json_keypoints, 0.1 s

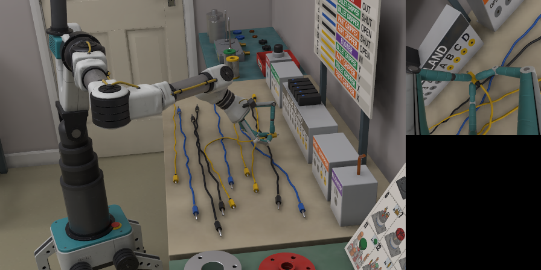R 548 -524 53, 67 -24 -70, -72 2 -69, 12, tips 0 -11 165, 12 5 165, -12 5 165. Base. Camera -250 -1905 877, 33 83 -45, 91 -40 -6
{"arm": {"points": [467.5, -495.0, 136.9, 559.4, -523.9, 63.7, 536.6, -523.3, 41.7], "thumb": [0.0, -10.6, 164.8], "index": [11.7, 5.3, 165.3], "middle": [-12.5, 4.8, 165.2]}, "base": [0.0, 0.0, 0.000]}

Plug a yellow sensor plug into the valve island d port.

{"arm": {"points": [471.7, -535.1, 128.4, 556.2, -575.0, 52.6, 542.1, -573.2, 38.6], "thumb": [0.0, -10.2, 164.6], "index": [1.5, 3.9, 160.0], "middle": [-1.4, 3.5, 160.1]}, "base": [0.0, 0.1, 0.000]}
